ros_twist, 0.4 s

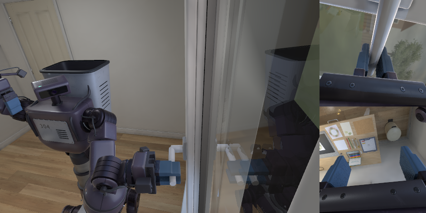R 314 49 1516, 0 0 -100, 0 100 0, 94. L 394 662 1418, -20 98 -1, 0 1 100, 17. Camera 710 730 1781, -84 -25 -47, -25 97 -7

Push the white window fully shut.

right_twist: {linear: {x: 0.000, y: 0.000, z: 0.000}, angular: {x: 0.00, y: 0.00, z: 0.00}}
right_gripper: {position: 0.094}
left_twist: {linear: {x: -0.026, y: 0.106, z: -0.006}, angular: {x: 0.00, y: -0.01, z: -0.32}}
left_gripper: {position: 0.000}
